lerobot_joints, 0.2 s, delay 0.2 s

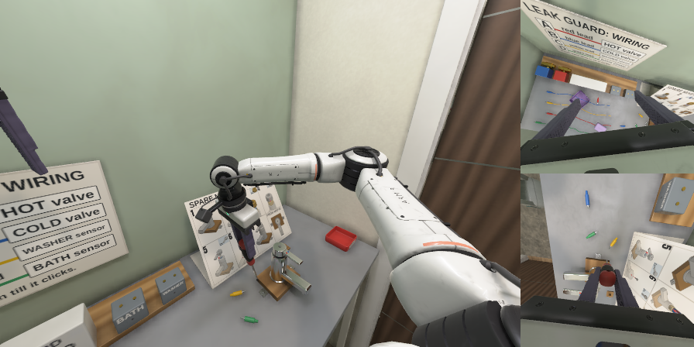R joints 112 54 -108 103 -85 96 -40, 451 -329 175, -1 -21 -98, 100 -5 0, 31. L joints 123 7 -79 48 97 -106 65, 567 63 459, 31 -8 -95, 33 -93 18, 128. Torso joints 394. Base. Camera 135 -67 555, 66 -67 -33, -71 -70 0
{"right_j1.pos": 111.9, "right_j2.pos": 54.2, "right_j3.pos": -107.7, "right_j4.pos": 103.4, "right_j5.pos": -85.4, "right_j6.pos": 96.5, "right_j7.pos": -40.2, "right_grip.pos": 24, "left_j1.pos": 123.1, "left_j2.pos": 7.3, "left_j3.pos": -79.5, "left_j4.pos": 47.9, "left_j5.pos": 96.8, "left_j6.pos": -106.1, "left_j7.pos": 65.3, "left_grip.pos": 100, "t1.pos": 394.5, "forward.pos": 0.0, "left.pos": 0.0, "turn_left.pos": 0.0}

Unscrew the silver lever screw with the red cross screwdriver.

{"right_j1.pos": 114.0, "right_j2.pos": 51.0, "right_j3.pos": -108.6, "right_j4.pos": 103.2, "right_j5.pos": -83.4, "right_j6.pos": 97.0, "right_j7.pos": -37.9, "right_grip.pos": 0, "left_j1.pos": 123.2, "left_j2.pos": 7.2, "left_j3.pos": -79.5, "left_j4.pos": 47.6, "left_j5.pos": 96.8, "left_j6.pos": -106.1, "left_j7.pos": 65.2, "left_grip.pos": 100, "t1.pos": 393.7, "forward.pos": 0.0, "left.pos": 0.1, "turn_left.pos": 0.0}
